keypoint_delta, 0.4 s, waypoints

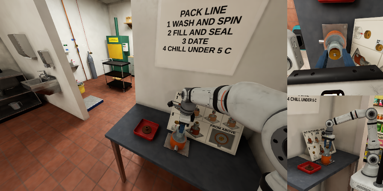R 223 451 391, 0 100 0, 39 0 92, 40. Base. Camera 609, 0 51 86, 100 0 0

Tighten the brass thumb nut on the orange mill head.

R500500500551499502449499498
